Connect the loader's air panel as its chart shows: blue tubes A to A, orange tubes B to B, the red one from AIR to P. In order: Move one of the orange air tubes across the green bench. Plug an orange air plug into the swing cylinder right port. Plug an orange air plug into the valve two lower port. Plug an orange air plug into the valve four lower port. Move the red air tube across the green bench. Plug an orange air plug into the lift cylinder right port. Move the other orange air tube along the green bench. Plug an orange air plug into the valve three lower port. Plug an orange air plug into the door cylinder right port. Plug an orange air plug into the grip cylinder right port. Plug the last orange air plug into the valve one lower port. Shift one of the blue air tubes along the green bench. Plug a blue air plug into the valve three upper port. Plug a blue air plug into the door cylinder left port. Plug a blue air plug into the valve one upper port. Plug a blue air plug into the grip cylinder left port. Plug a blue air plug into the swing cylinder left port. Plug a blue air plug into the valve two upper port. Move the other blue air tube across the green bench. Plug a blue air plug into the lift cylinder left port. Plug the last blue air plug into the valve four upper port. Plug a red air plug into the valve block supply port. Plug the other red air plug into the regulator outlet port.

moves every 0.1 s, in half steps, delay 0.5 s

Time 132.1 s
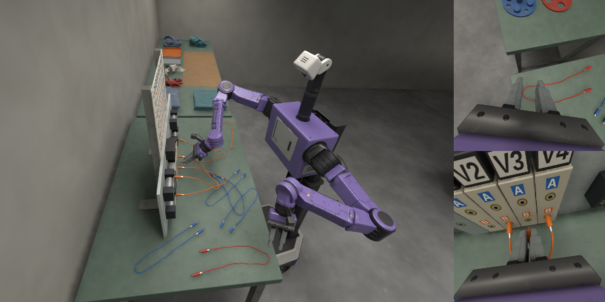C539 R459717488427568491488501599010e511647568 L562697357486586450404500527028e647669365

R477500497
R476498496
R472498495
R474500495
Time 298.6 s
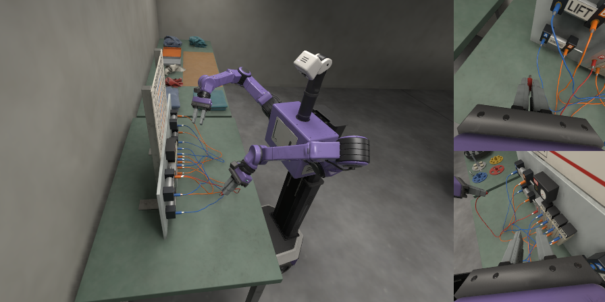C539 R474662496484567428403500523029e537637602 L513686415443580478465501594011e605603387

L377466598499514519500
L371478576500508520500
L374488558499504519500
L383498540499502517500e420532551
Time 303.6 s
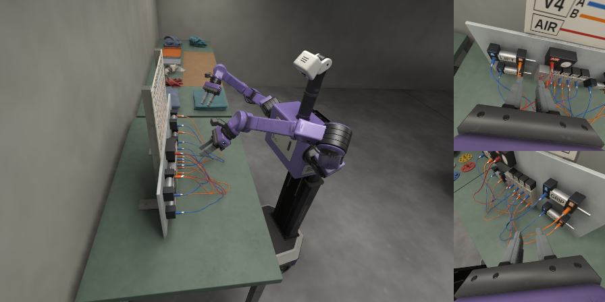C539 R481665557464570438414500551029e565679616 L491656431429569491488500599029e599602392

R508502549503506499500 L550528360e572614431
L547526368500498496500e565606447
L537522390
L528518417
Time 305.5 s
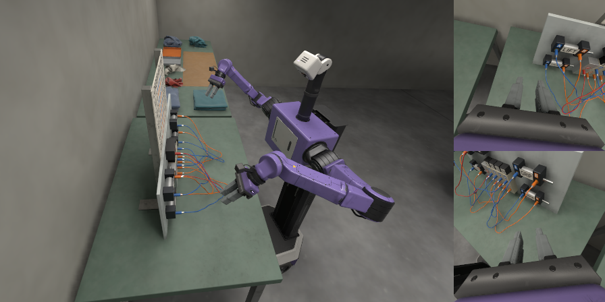C539 R484667585458572445421500562029e573683617 L512662380432573491487500599029e627637363

done
